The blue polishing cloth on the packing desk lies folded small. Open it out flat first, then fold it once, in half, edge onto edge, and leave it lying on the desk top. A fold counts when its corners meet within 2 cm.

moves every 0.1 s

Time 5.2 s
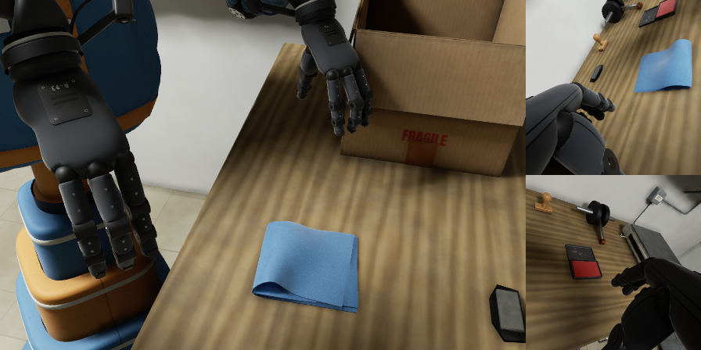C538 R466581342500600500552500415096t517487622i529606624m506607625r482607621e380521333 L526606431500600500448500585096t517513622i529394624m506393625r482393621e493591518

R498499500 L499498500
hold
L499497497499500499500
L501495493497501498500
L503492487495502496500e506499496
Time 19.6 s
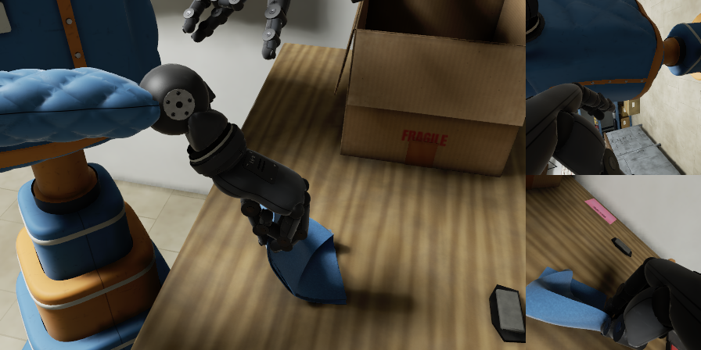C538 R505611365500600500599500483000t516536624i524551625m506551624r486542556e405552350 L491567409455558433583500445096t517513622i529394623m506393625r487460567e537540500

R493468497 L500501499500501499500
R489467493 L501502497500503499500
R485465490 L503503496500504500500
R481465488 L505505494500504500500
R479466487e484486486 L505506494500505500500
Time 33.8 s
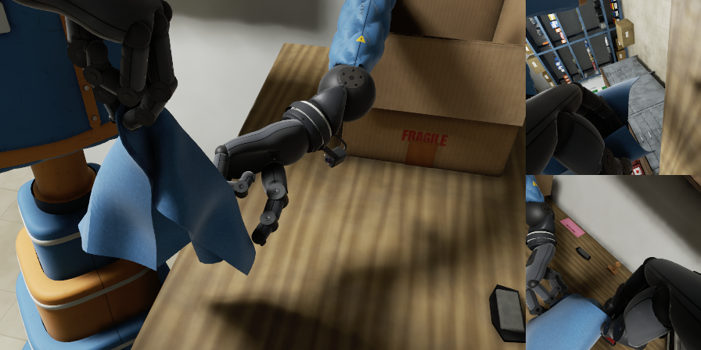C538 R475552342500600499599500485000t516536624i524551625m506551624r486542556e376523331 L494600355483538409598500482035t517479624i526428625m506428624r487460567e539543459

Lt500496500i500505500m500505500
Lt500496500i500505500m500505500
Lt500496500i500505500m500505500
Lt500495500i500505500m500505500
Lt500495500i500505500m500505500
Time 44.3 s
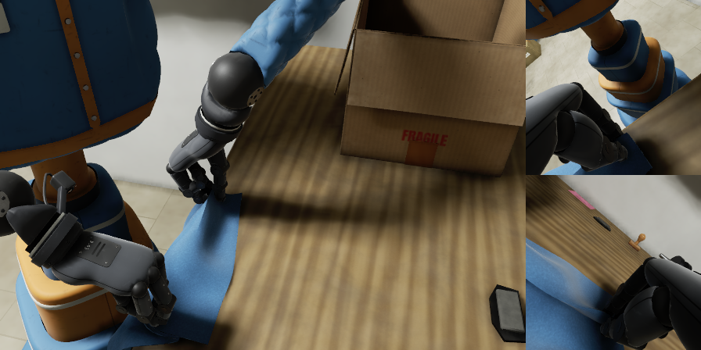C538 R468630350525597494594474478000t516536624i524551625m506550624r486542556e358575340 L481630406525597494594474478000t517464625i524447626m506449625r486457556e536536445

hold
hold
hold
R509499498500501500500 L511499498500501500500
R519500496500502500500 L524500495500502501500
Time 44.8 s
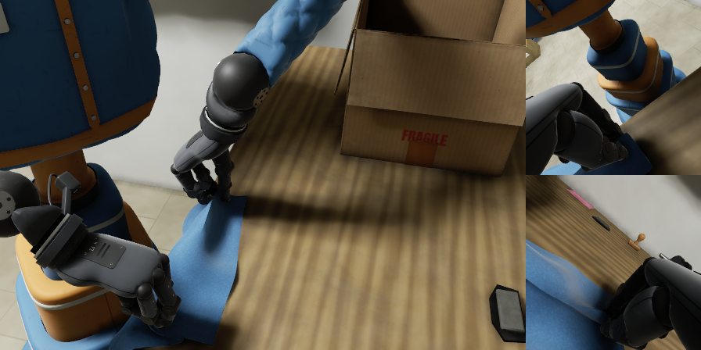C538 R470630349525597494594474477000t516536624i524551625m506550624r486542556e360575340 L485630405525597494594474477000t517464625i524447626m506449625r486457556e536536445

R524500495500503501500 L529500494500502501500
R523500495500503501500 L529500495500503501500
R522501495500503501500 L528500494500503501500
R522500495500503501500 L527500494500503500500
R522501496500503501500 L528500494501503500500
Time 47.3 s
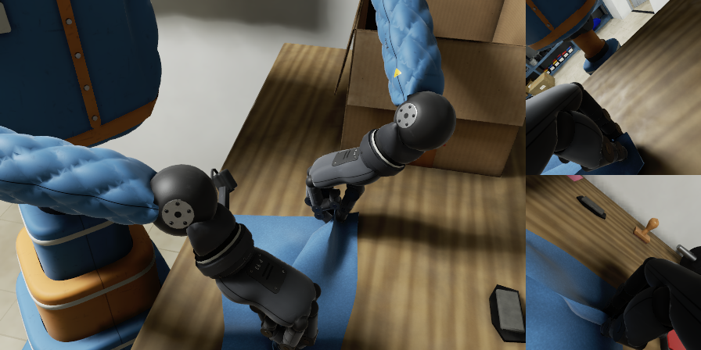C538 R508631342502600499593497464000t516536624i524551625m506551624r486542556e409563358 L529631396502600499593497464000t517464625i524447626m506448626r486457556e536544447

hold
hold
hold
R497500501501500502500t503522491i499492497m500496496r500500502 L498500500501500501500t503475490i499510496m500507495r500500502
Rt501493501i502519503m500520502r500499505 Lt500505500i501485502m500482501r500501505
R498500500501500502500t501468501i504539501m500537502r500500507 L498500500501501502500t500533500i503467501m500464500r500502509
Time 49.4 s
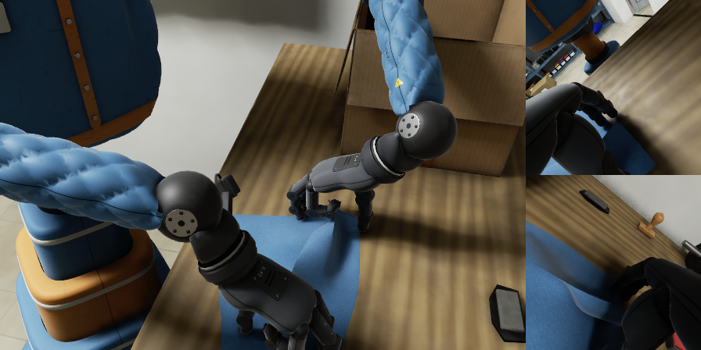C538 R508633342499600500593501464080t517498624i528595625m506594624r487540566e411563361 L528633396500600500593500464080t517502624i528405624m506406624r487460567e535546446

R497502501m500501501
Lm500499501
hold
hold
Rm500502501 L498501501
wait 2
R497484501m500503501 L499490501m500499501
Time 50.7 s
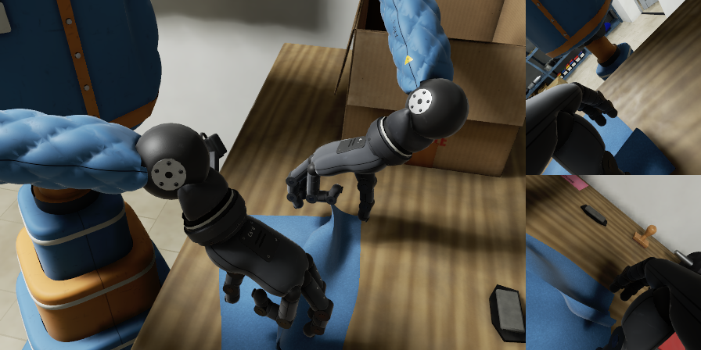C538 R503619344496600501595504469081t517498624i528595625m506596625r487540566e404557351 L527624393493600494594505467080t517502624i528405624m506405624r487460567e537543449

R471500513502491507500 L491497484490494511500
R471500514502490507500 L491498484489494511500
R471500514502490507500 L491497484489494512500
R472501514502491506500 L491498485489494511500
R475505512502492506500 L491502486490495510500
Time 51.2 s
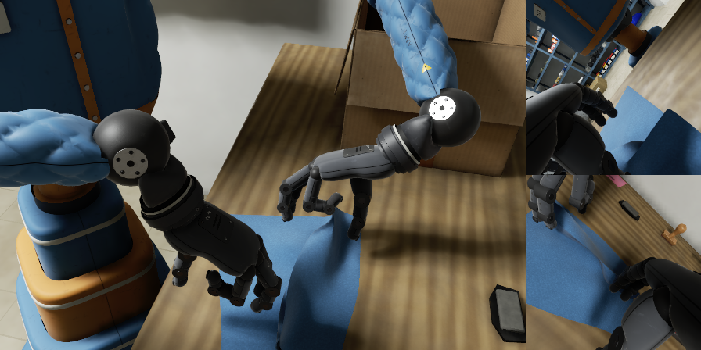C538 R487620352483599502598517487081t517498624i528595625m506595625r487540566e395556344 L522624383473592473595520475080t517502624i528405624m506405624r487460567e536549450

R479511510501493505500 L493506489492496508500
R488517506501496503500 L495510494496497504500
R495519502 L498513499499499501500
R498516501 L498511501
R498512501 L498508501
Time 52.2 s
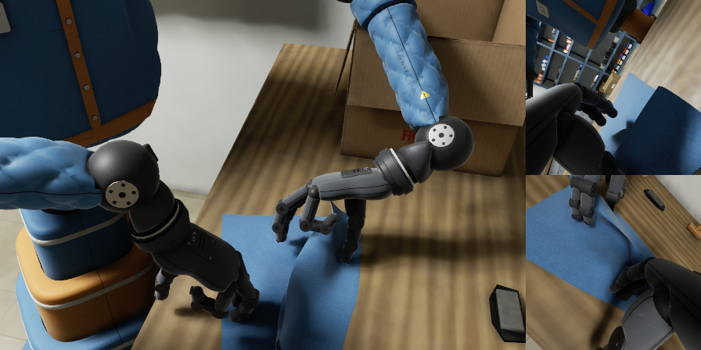C538 R482630354478598502597522494080t517498624i528595625m506594624r487540566e393561344 L520630379468588464594525478079t516501624i528405624m506405624r487460567e533556448

R498501500 L498501500
R498502500 Lt502500500
hold
R497503501m500502501 L498502500t502501500
R493503504500501501500
R489503507500503501500 L497502501
R485503511500504501500
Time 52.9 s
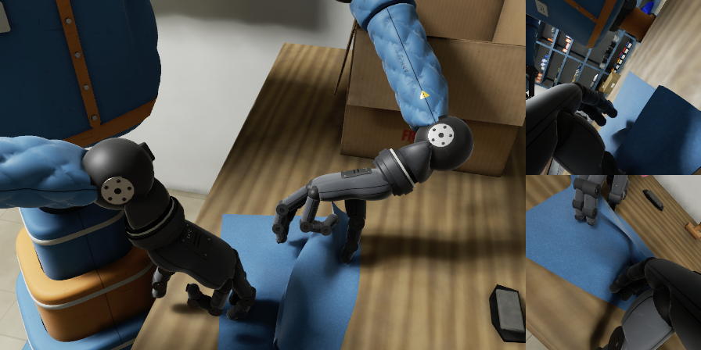C538 R480631356480598502597521491081t517498624i528595625m506596624r487540566e391561344 L520630379469588464594525478079t516501624i528405624m506405624r487460567e533556448

R481502513501505502500
R479502515501506502500 L499502500t502501500
R479502515501506502500 L501502500
R480501515501506502500m500499501 L502502500
R481500514500506501500 L504503499t502503499
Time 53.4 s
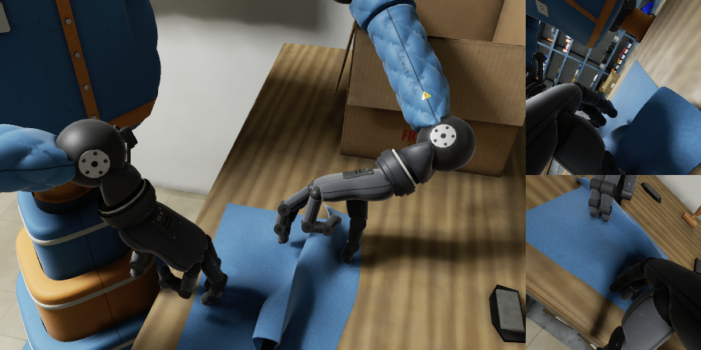C538 R471630363479598504596521481081t517498624i528595625m506596625r487540566e385563341 L521630379469588464594525477077t517499624i528405624m506405624r487460567e533557447

R482500513500506501500 L506503499t502505499
R483500512501505501500m500499500 L506503499t502507499
R485500511501504501500m500499500 L506503499
R487500510500504501500 L507503500t503509499
R489501509500504501500m500499500 L507504500t503510499
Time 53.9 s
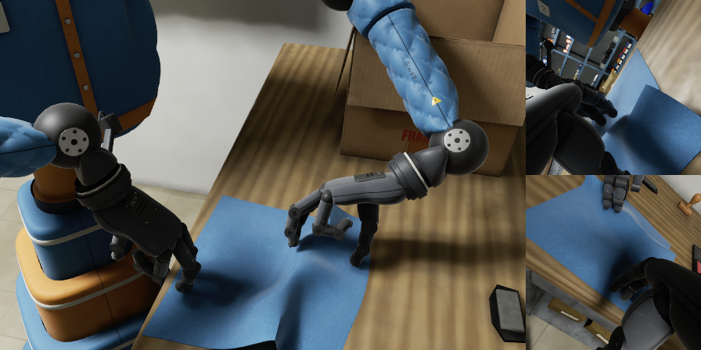C538 R463630369480598506594521473081t517498624i528595625m506595625r487540566e380564339 L525630377468588464594525477076t516498624i528405624m506405624r487460567e530558443

R491501507 L505504501t503510499
R494501504501501501500 L503504502t503510499
Rm500499500 Lt504510499
Lt505511499
R499501501500500501500
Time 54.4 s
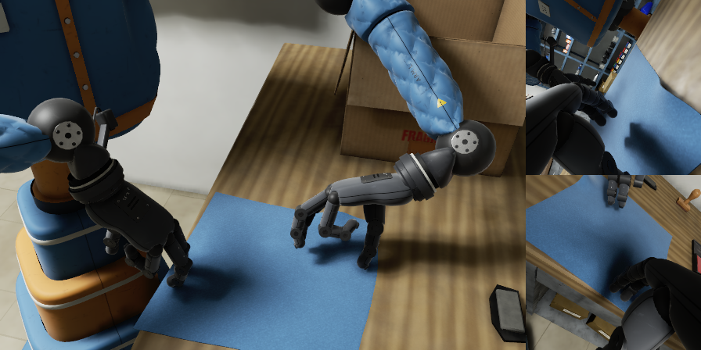C538 R461630371480598507593521470080t517498624i528595625m506594625r487540566e379565339 L526630377468588464594524477078t515500624i528405624m506405624r487460567e529558441

hold
Lt506510498
R500492499m500501500 L499496503
R503477498500500500500 L498481505502500500500
R512472492499500498500 L494473509504501498500t503503499
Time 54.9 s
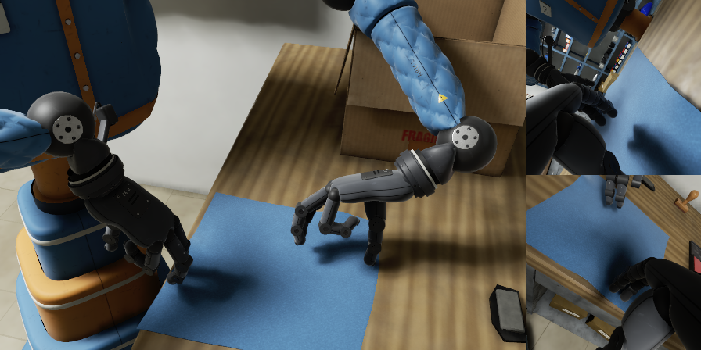C538 R462626370480598507593521470080t517498624i528595625m506595625r487540566e379563338 L527628378469588465594524477088t521509622i528405624m506405624r487460567e532556444

R521481486499500496500 L489479516507503494500t497494501
R529490480499500495500 L485489521510504492500t496492501
R533495477498500494500 L484493521510504491500
R534496476497501493500 L484495521510504490500
R533496476497501493500 L484495522511504490500
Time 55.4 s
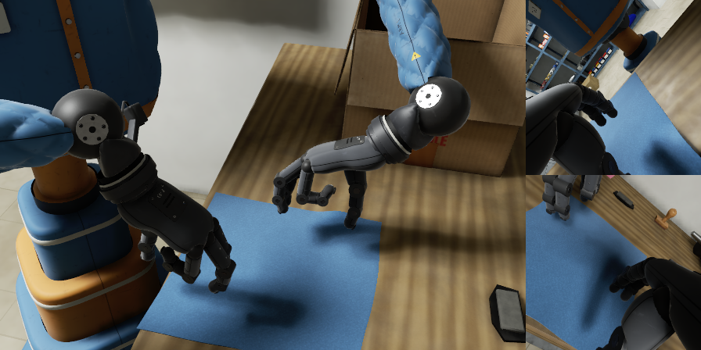C538 R478621359489599504594512469081t517498624i528595625m506595624r487540566e386559340 L520622388482597482596513474080t517502623i528405624m506405624r487460567e538545453

R532496477498500494500 L484495522511504491500
R530497478498500494500 L484496521510504491500
R526497481498501494500 L486496518508504492500
R520497486498501495500 L490496513507503494500
R512498492 L493497509505502497500
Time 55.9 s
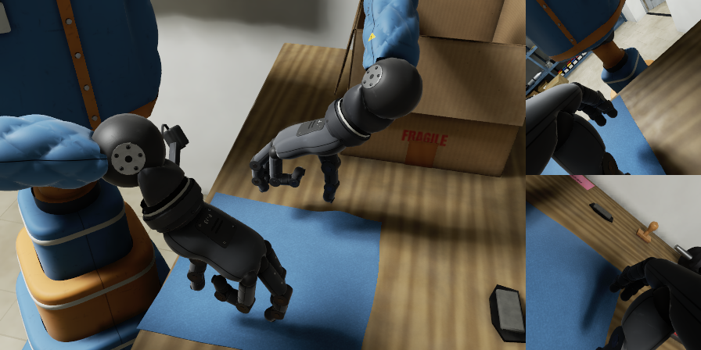C538 R494620348498600501595502468081t517498624i528595625m506595624r487540566e395558344 L514620399497600500595503469080t517502623i528405624m506405624r487460567e539540455

hold
L498499501
R498498500
hold
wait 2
L497499500
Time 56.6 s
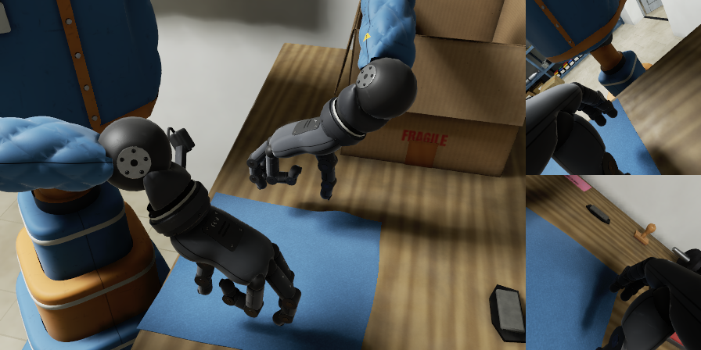C538 R496620347499600500595501468081t517498624i528595625m506595624r487540566e396558345 L513620400498600501595503468080t517502623i528405624m506405624r487460567e539539455

hold
hold
hold
L514502497501498503500
L530507493502496507500
L534509491502495508500
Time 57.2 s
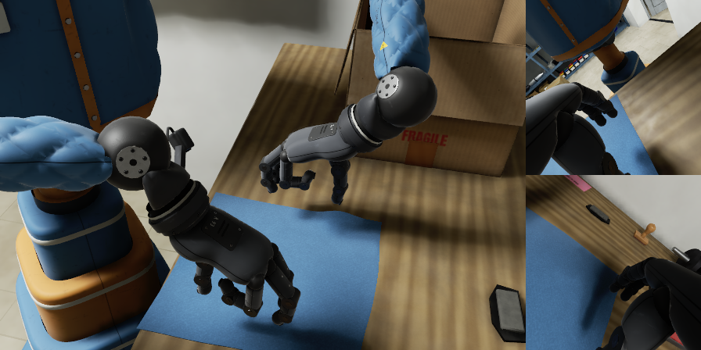C538 R496620347499600500595501468081t517498624i528595625m506595624r487540566e396558345 L519622398492600503595508471080t517502623i528405624m506405624r487460567e538542452

L531510492501495507500
L522512495501497505500
L513513497501498502500
L505512499500499500500
R498499500 L501509500
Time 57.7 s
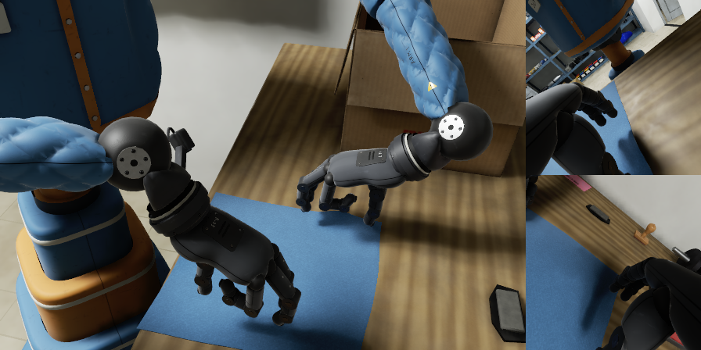C538 R496620347499600500595501468081t517498624i528595625m506595624r487540566e396558345 L530629395483598504596517477080t517502623i528405624m506405624r487460567e533551444

L499505501
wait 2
L498498501500500500500
hold
L498499500
L498501500
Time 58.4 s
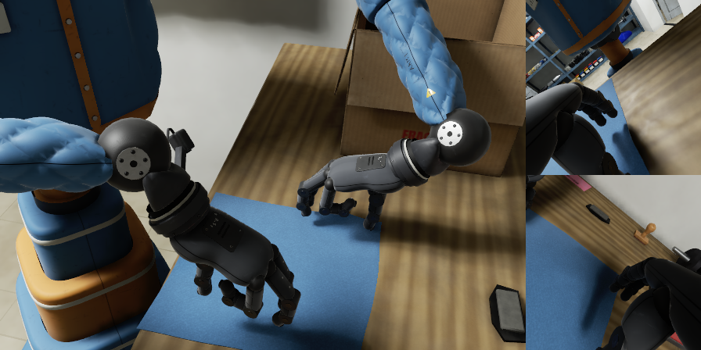C538 R496620347499600500595501468081t517498624i528595625m506595624r487540566e396558345 L530631395483599504596517477080t517502623i528405624m506405624r487460567e533552443

L500501501
L503502501
L504502500
L504502501
Lt500502500
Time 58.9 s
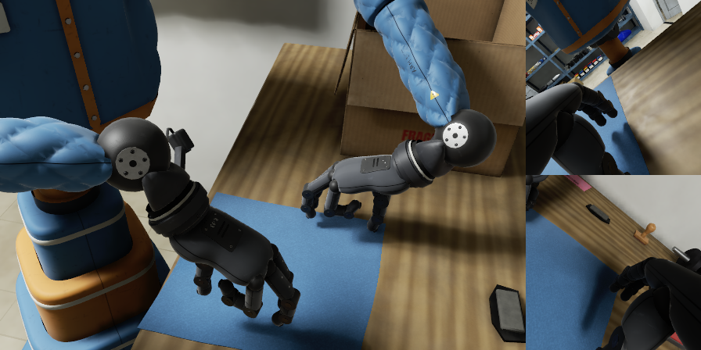C538 R496620347499600500595501468081t517498624i528595625m506595624r487540566e396558345 L532631395484599503596516477078t517500623i528405624m506405624r487460567e532552442

hold
hold
R499499501 L495490503501500500500
R499501501500499499500 L490480504500501499500t501503500
R500504501 L480482506499502496500
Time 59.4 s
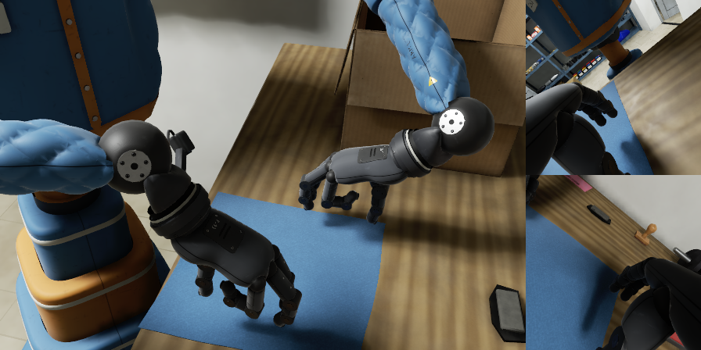C538 R496621347500600500595500469081t517498624i528595625m506595624r487540566e396559345 L530627396486599503596514476081t517502623i528405624m506405624r487460567e534549445

R500506501 L470492510499503494500t500500501
R501507502500499499500 L466497511498504494500t500499500
R501507501 L468498509498503494500
R501506501 L475499507499502495500
R500503501 L482499506499502497500
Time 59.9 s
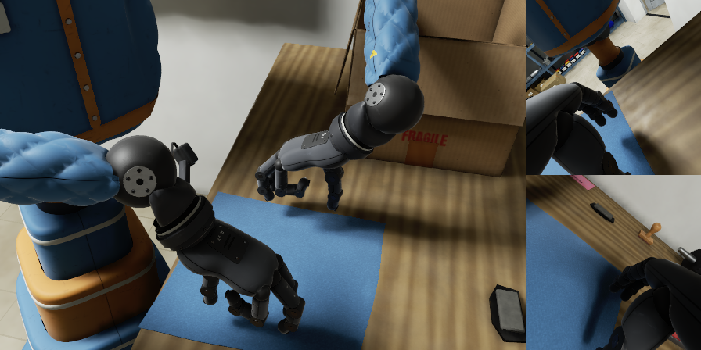C538 R497625348500600500595500470081t517498624i528595625m506595624r487540566e397561347 L515626400498600501595503470080t517501623i528405624m506405624r487460567e538543454

R499501501 L490499503
hold
hold
hold
R498505499 L498504499
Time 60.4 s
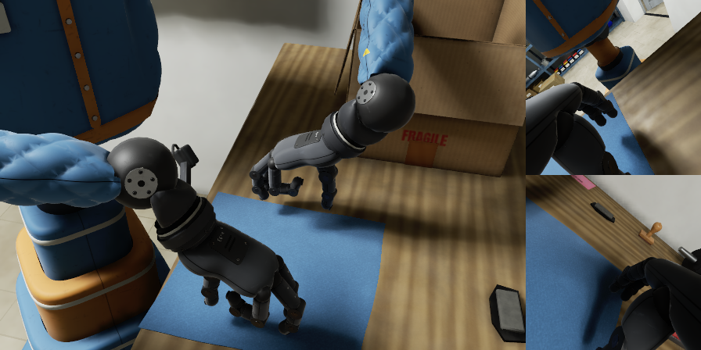C538 R497626348501600500595500470081t517498624i528595625m506595624r487540566e397561347 L514626401498600501595502470080t517502623i528405624m506405624r487460567e538543455

R498511498499499500500 L498510498500499499500
R499513499 L498512498
R499511499 L499509498
R498508500 L499507499
R498506500 L498505499
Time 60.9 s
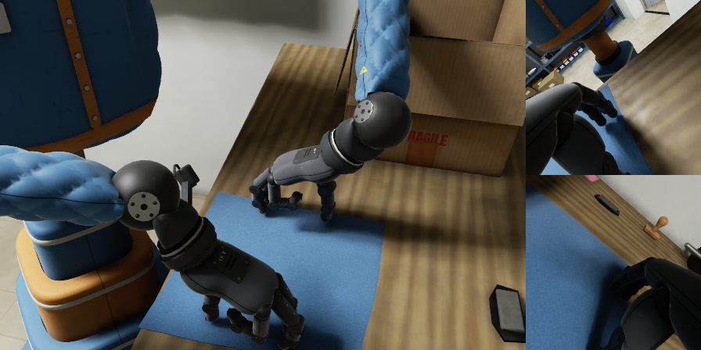C538 R497632347500600499596500470081t517498624i528595625m506595624r487540566e398564349 L514633399498600501595502470080t517502623i528405624m506405624r487460567e537546453

hold
hold
hold
R498499500t500506500i499494500m500494500 Lt500493500i499507500m500506500
Rt500511500i499488500m500489500 L499499501t500487500i499512500m500512500
Rt500512500i499488500m500488500 Lt500487500i499513500m500512500
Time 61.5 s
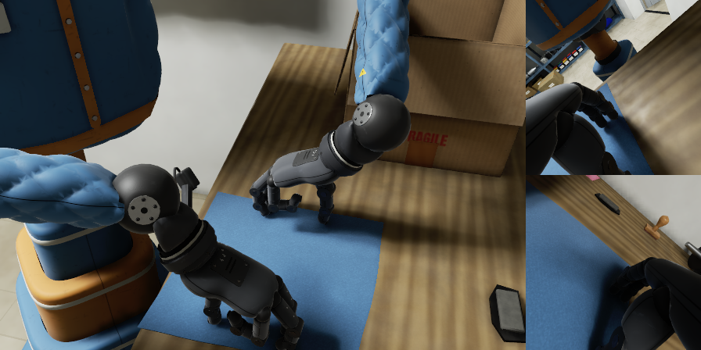C538 R497633347500600499596499470070t517503624i527589625m506590624r487540566e398564349 L514633399499600501595502470068t517496623i527412624m506411624r487460567e537546452

Rt500511500i499488500m500488500 Lt500488500i499513500m500512500
R498500500t500511500i499488500m500488500 Lt500488500i499512500m500512500
R499501500t500511500i499488500m500488500 Lt500489500i499512500m500512500
R499502500t500510500i499493500m500489500 Lt500490500i500505500m500510500
Rt500510500i500495500m500495500 Lt500492500i500504500m500505500
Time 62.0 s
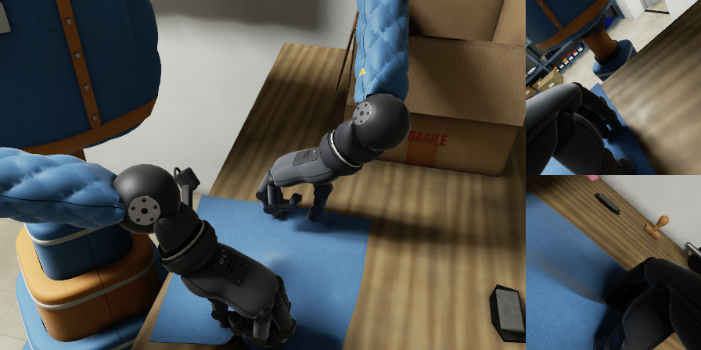C538 R498633346500600500596500470038t516517624i526571625m506572625r487540566e399564350 L514633399499600501596501470034t517480623i526430625m506429624r487460567e537546452

Rt500499500i500499500m500499500 Lt500498500i500502500m500503500
Rt501511498i499492499m500494498r500500499 Lt500497500m500501500
Rt502522494i499486497m500488496r500500497 Lt501492498i500504499m500505499r500500499
R497502501t503529492i499484496m500485495 L499500500t502482495i499509498m500509497r500500497
Rt502519494m500490497r500500497 Lt502481495i499510498m500510497
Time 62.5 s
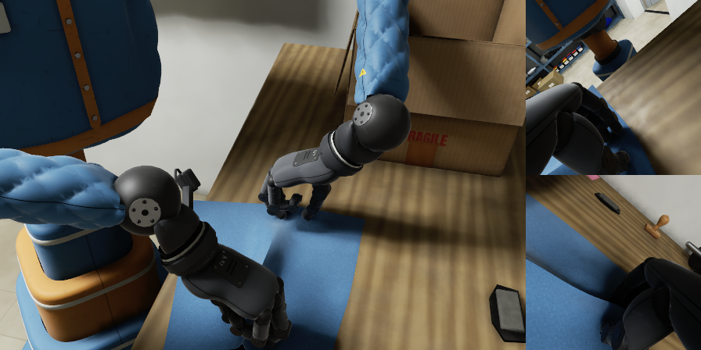C538 R498633346500600500596500470003t518539619i525558622m506559621r487540564e399564350 L514633399499600501595502470017t518469622i525435624m506436623r487460566e537546452

R498500501t499486505i501511503m500509504r500500503 L498500501t499506502i500497501m500496501r500500501
R498498501t499482505i501514503m500513505 L499498501
Rt498480505i501516503m500512504 L499498500i501491502
Rt499485502i501511501m500504500 Li501494501
Lt500505501i500496501
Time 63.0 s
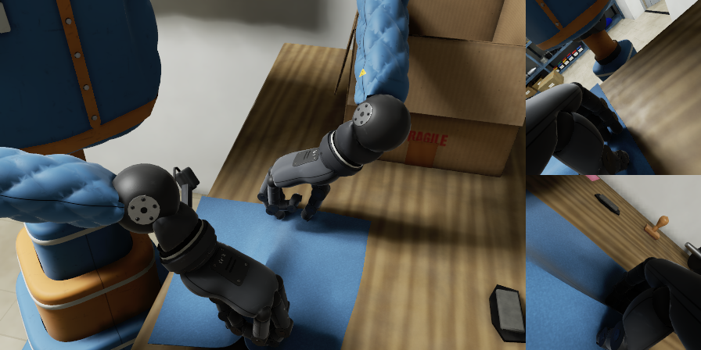C538 R497633347500600499596499470031t516523624i526572625m506570625r487540567e398564350 L514633399499600501595502470023t517472623i525433624m506432624r487460567e537546452

Ri500498500m500499500 Lt500505501
Rt500497500i499494500m500499500 Lt500506501
Rt500499500
Rt500501500 Lt499506500
hold
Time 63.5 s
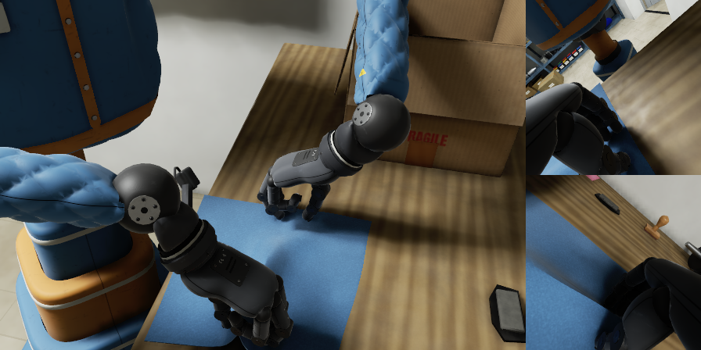C538 R497633347500600499596500470032t516520624i525569625m506568625r487540567e399564350 L514633399499600501595502470026t517474624i526431625m506432624r487460567e537546452

Rt500502500 Li500498500
Rt500503500i500499499 L499498501t500508500i501493499m500495500
Rt501504500 L499495501t500515500i501487499m500490500
Rt501505500 L498493500t500520499i502483499m500485500
Rt501505499 L494494499500498500500t500515500i501485500m500483500
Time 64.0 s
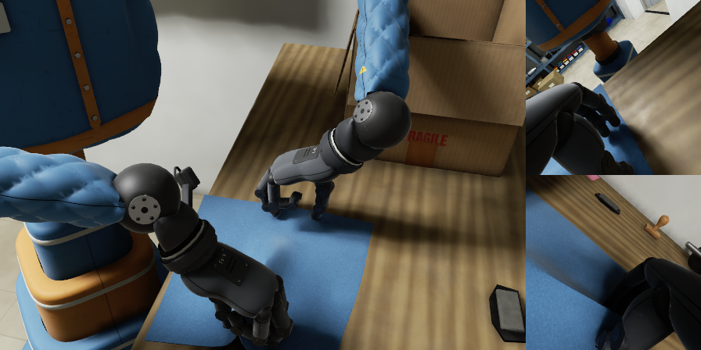C538 R497633347500600500596500470030t516522624i525567624m506568625r487540567e399564350 L514632399499600501595502470052t517489623i527419624m506423624r487460567e537546452

Rt501505499 L492496499500497500500t500513500i501486500m500482500
Rt501505499 L491497499500497499500
R499501500i500501501 L491498499500497499500t500504500
L491499499499497500500
L492499499499497500500
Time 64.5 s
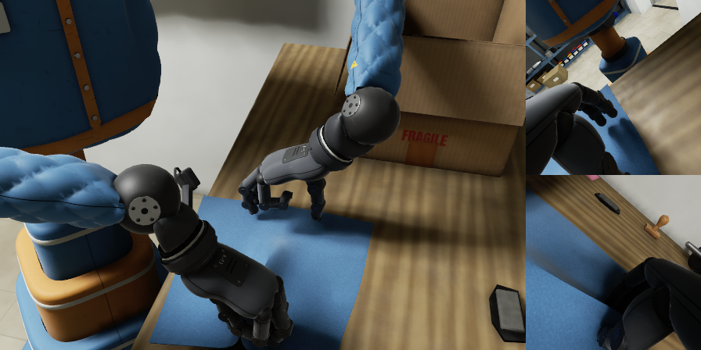C538 R497633346500600500596500470025t517527623i525568625m506568624r487540567e399564350 L510631398499600500597501476080t516502623i528405624m506405624r487460567e538545453

Rt500501500
Ri500501500
Rt500500501 L499498501
hold
Rt499499500
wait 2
Rt499498500
hold
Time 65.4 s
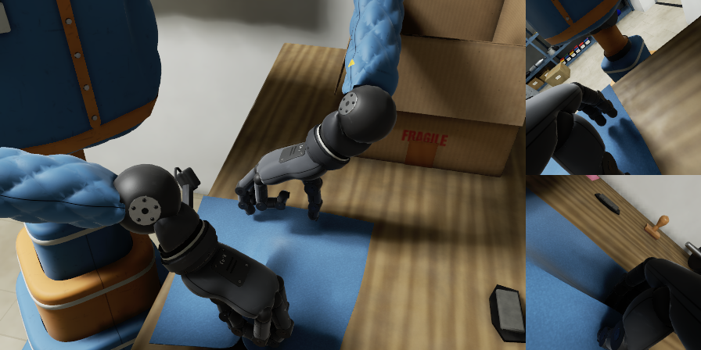C538 R498633347500600500596500470025t517527623i525568625m506568624r487540567e399564350 L509631398499600500597501477080t516502623i528405624m506405624r487460567e538545454

hold
Rt500498501 L499501501
L500504501
L500505502500501499500
L500504502
Rt500497500
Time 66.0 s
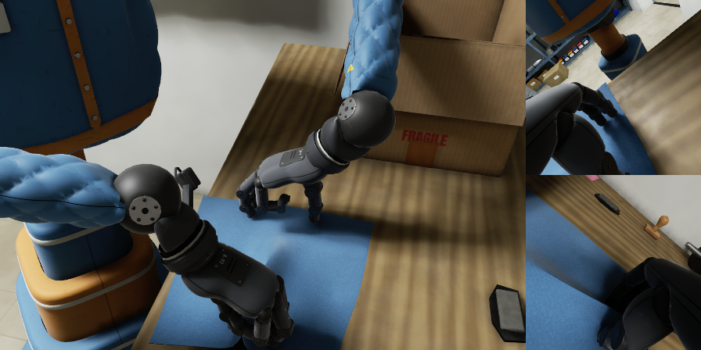C538 R498633347500600500596500470025t517527624i525568625m506568624r487540567e399564350 L509633399500600500597500477080t516502623i528405624m506405624r487460567e537546454

hold
hold
hold
Rt500497501 Lm500500501
L499501501
L499502501
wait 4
L500503501
hold
hold
L499502501t501496501i500505501m500503501
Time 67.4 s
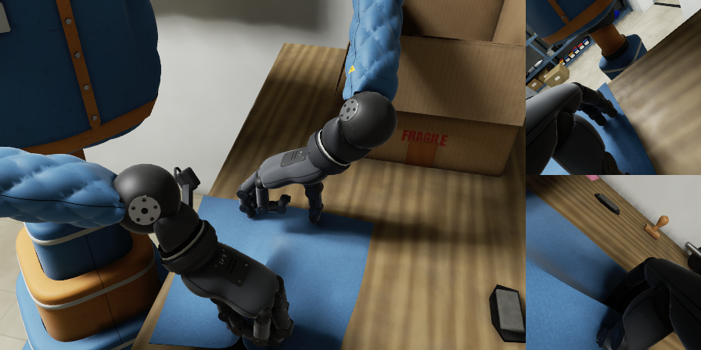C538 R498633346500600499596500470026t517525624i525568625m506568624r487540567e399564350 L509633399499600500597501476080t517502623i528405624m506405624r487460567e537546454

Lt500491500i499510500m500509500
Rt500498500 L499503501t500488500i499512500m500512500
Lt500489500i500505500m500512500
Lt500495500i500504500m500505500
L500502501t501496500m500504500
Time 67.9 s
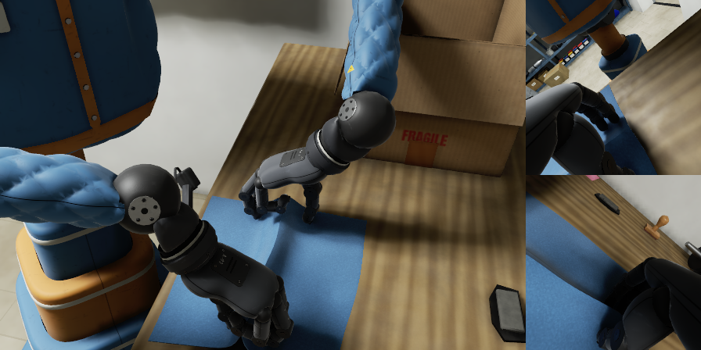C538 R498633346500600500596500470026t517525624i525568625m506568624r487540567e399564350 L509633399499600500597501476060t516492624i527416625m506415624r487460567e537546453

Lt501490500i499506500m500505500r500500499
Lt502478498i499512499m500510499r500500497
Lt502475496i499514499m500512498
L499502502t501483497m500510499r500500497
Lt500495499i499507500m500506500r500500497
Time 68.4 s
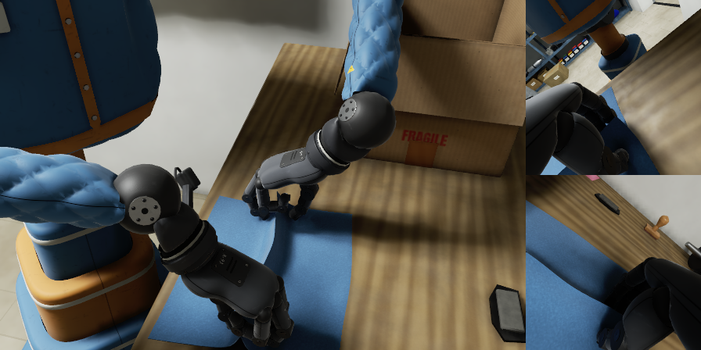C538 R498633346500600500596500470027t517525624i525568625m506568624r487540567e399564350 L509633399500600500597500476024t518468621i526429623m506427623r487460564e537546453

Lt499515503i501494501m500496502r500500503
Lt499521503i501485501m500489502
R499499500 L499499500500500500500i502482501
Lt500513501i501484501m500491501
Lt500508500i501492500m500494500
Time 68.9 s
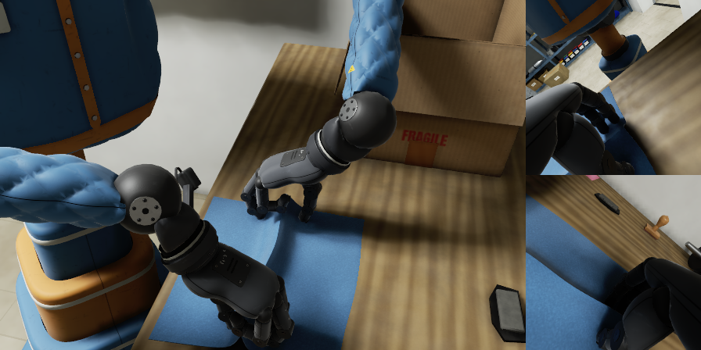C538 R498633346500600500596500470027t517525624i525568625m506568624r487540567e399564350 L509633399499600500597501476054t517487624i527414625m506419624r487460566e537546453

R498499501 Li500502500
Li499506500
Rt499500500
Li500504500
Lt500499500m500500501
